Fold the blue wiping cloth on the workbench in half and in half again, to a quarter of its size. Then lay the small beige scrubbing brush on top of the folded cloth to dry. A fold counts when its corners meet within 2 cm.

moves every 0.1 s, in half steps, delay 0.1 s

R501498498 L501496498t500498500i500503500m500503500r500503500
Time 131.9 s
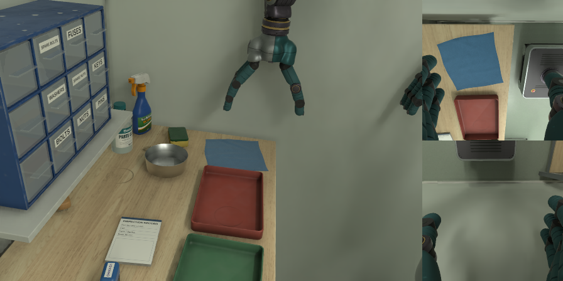C529 R694608518500600500401500515202t500381732i537616735m500616735r463616735e747443457 L552622532501600500599499485202t500620732i537383734m500383734r463383734e589454464

Lt500507496i500504501m500504501r500504501
R501496498 Lt500500499i500515505m500515505r500515505
Lt500497501i500515505m500515505r500515505
Li500516504m500516504r500516504
Lt500495502i500516504m500516504r500516504
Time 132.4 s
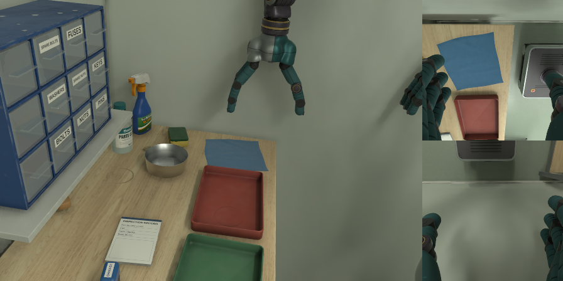C529 R694608518500600500401500515202t500381732i537616735m500616735r463616735e747443457 L551622532501600500599499485193t500619731i537398739m500398739r463398739e589454464

Lt500496501i500516503m500516503r500516503
Lt500496501i500516503m500516503r500516503
Lt500496501i500516502m500516502r500516502
Lt500495501i500516501m500516501r500516501
Lt500495501i500516501m500516501r500516501
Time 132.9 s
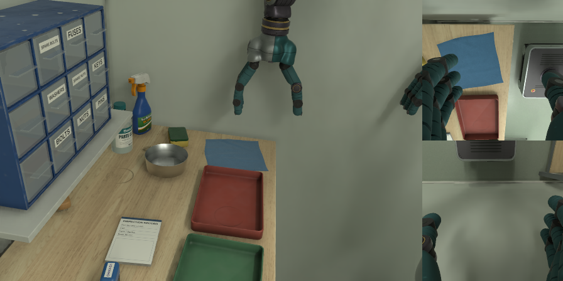C529 R694608518500600500401500515202t500381732i537616735m500616735r463616735e747443457 L551622532501600500599499485162t500613733i537423744m500423744r463423744e589454464

Lt500494501i500516500m500516500r500516500
Lt500494501i500516500m500516500r500516500
Lt500494500i500516499m500516499r500516499
Lt500493501i500516499m500516499r500516499
Lt500492500i500515498m500515498r500515498
